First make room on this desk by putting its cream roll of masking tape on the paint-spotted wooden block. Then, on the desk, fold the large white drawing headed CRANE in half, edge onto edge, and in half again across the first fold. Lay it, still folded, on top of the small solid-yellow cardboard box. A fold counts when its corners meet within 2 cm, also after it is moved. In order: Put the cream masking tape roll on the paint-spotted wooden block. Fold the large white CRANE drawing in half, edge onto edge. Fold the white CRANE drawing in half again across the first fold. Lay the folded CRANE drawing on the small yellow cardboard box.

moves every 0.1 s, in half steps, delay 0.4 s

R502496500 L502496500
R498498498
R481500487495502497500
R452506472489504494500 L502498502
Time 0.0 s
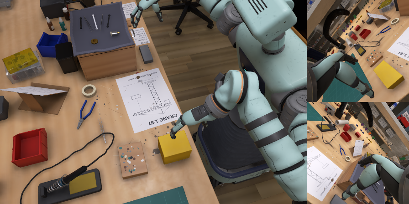C556 R494637435500600500403500474081t513490603i518589604m503590605e529626507 L524652333500600500597500526081t513510603i518411604m503410605e584630278

R417518456486506492500e455518455
R386538443484510491500e447524443
R362562435482516491500e440536427
R348590436487518494500e435550412
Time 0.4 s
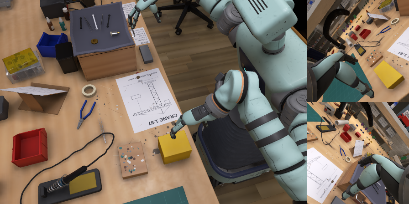C556 R489638431503600496403502475081t513490603i518589604m503590605e526627504 L524652333500600500596500526081t513510603i518411604m503410605e584630278

R345618443496520499500e442560407
R356640455503520506500e452566405
R375648470510518510500e463570409
R402642485516512511500e477566417
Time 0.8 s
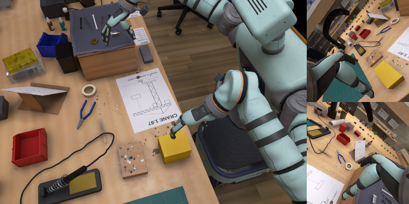C556 R460651418510598485402508485081t513490603i518589604m503590605e514634488 L524652333500600500596500526081t513510603i518411604m503410605e584630278

R428624495519508513500e485560428
R453592500517506513500e492546445
R474560503512502510500e497532462
R491526504
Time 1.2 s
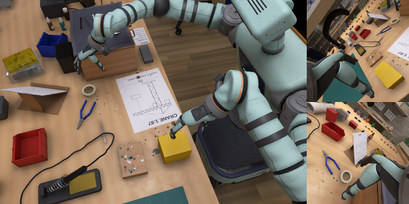C556 R432683411507599491400506497081t513490603i518589604m503590605e505648469 L524652333500600500596500526081t513510603i518411604m503410605e584630278

R500504502
hold
hold
hold
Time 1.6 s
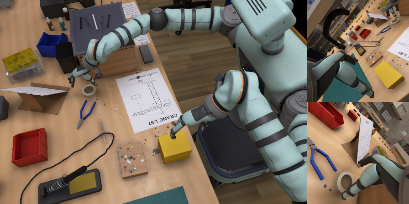C556 R425697411501600500400501499081t513490603i518589604m503590605e504654461 L524652333500600500596500526081t513510603i518411604m503410605e584630278

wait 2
R505494503
R507492503
hold
R504496501
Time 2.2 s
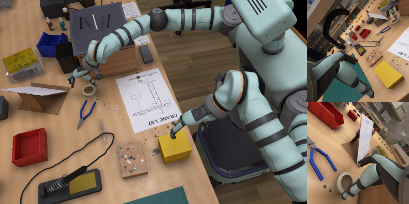C556 R424697411500600500400500499081t513490603i518589604m503590605e504654462 L524652333500600500596500526081t513510603i518411604m503410605e584630278

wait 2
Re498492490
Re500476490
Re500468488
Re499466486
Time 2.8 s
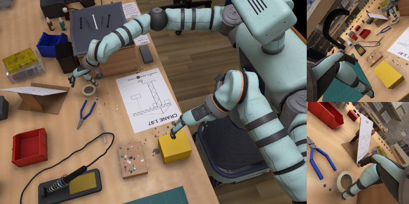C556 R425697411500600500400500500081t513490603i518589604m503590605e505654462 L524652333500600500597500526081t513510603i518411604m503410605e584630278

Re499470484
Re501472482
hold
hold
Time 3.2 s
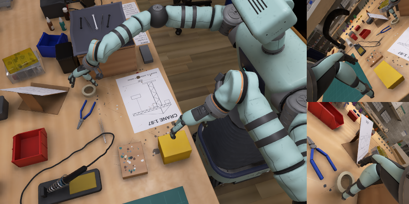C556 R425697411500600500400500499081t513490603i518589604m503590605e505647462 L524652333500600500596500526081t513510603i518411604m503410605e584630278

hold
hold
R509526503
R513552504
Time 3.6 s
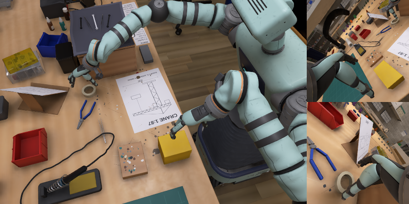C556 R425697411500600500400500500081t513490603i518589604m503590605e505642461 L524652333500600500596500526081t513510603i518411604m503410605e584630278

R509556504e497526492
R506546501
R504522501
R504504501
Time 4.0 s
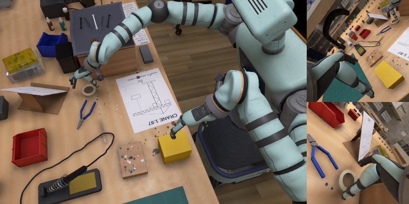C556 R426703412500600500400500500081t513490603i518589604m503590605e505645461 L524652333500600500597500526081t513510603i518411604m503410605e584630278

hold
hold
Rt500502501i500498501m500497500
Rt500508501i500492501m500491500
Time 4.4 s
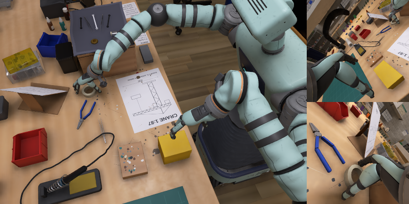C556 R426709412500600500400500500081t513490603i518589604m503590605e505647461 L524652333500600500596500526081t513510603i518411604m503410605e584630278

Rt500511501i500489501m500488500
Rt500512500i500488500m500487500
Rt500512500i500489500m500488500
Rt500512500i500489500m500488500
Rt500503500i500499500m500499500
Rt500508500i500495500m500500501
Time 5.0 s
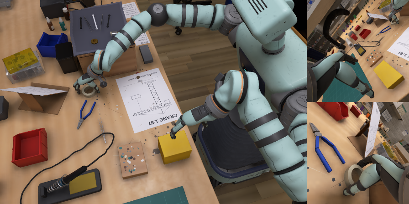C556 R426709412500600500400500500066t513500605i518578605m504580605e505647461 L524652333500600500596500526081t513510603i518411604m503410605e584630278

Rt501515499i500491500m500499500
Rt501518499i499488500m500497500
hold
Rt501517498i499487499m500495499
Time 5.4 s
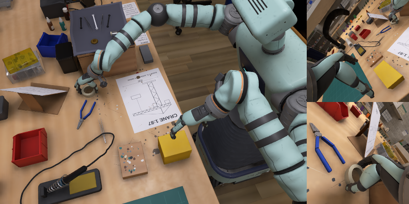C556 R426709412500600500400500500055t513505604i518573605m504573605e505647461 L524652333500600500597500526081t513510603i518411604m503410605e584630278

hold
hold
R506470499500494500500
R511440492500488500500
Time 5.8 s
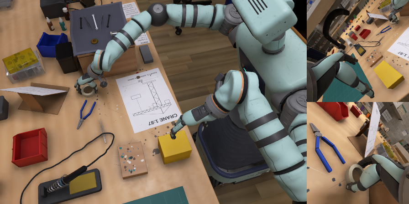C556 R426709412500600500400500499052t513508605i518572606m503572605e505647461 L524652333500600500596500526081t513510603i518411604m503410605e584630278

R520420476500482500500
R531416458500476500500
R542438440500476500500
R553466421500476500500
R557486412500476498500e501490463
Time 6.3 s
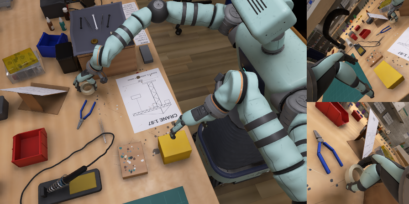C556 R428699409500600500400500491052t513508605i518572605m503572605e505642463 L524652333500600500597500526081t513510603i518411604m503410605e584630278

R558494414500476498500
R560496414500476500500
R559496412500476500500
R557496412498476500500
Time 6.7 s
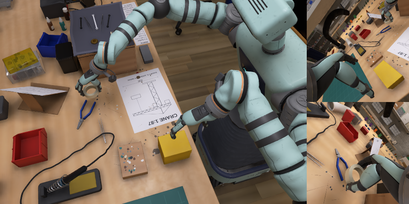C556 R438691393500600500404500473052t513508605i518572605m503572605e506637459 L524652333500600500596500526081t513510603i518411604m503410605e584630278

R558498414498474500500
R560498414500474500500e508504444
R560496414500476500500
R558494414498476500500
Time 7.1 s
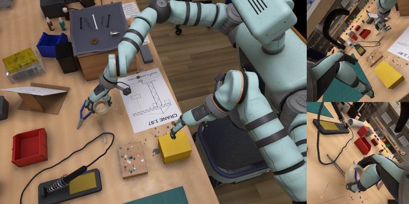C556 R451690373500600500410500456052t513508605i518572605m503572605e506637450 L524652333500600500596500526081t513510603i518411604m503410605e584630278

R558496414498476498500
R558502416500478498500
R556508419500482500500
R549528432498490500500
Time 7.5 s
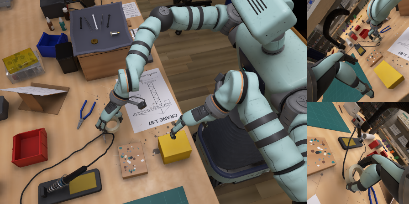C556 R463690353500600500420500439052t513508605i518572605m503572605e508638437 L524652333500600500596500526081t513510603i518411604m503410605e584630278

R536546451
R520550474
R507540493
R504522501
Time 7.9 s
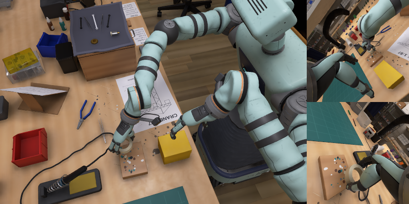C556 R475694336501600501429501430052t513508604i518572605m503572605e513642423 L524652332500600500596500526081t513510603i518411604m503410605e584630278

hold
hold
hold
hold
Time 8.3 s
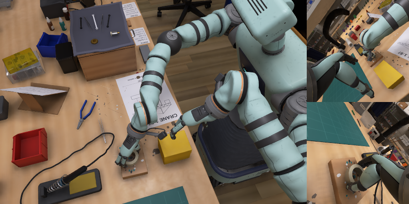C556 R477703331501600500429501430052t513508604i518572605m503572605e515648419 L524652333500600500596500526081t513510603i518411604m503410605e584630278

hold
R501498504
R499498506
hold
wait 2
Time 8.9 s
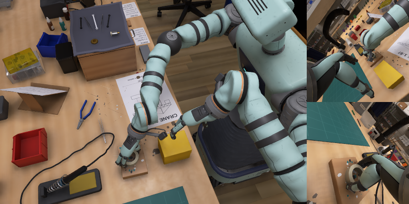C556 R477703332501600500429500430052t513508604i518572605m503572605e514648419 L524652333500600500596500526081t513510603i518411604m503410605e584630278

Rt500509500i499494500m501498500
Rt500499500i500499500m500499500
Ri500501500m500501500
Rt500499500i500502500m500502500
Rt500499500i500503500m500503500
R502498502t500498500i500503500m500504500
Rt500491500i500510500m500510500
Rt500488500i499513500m500516500
Ri499512499m500516500
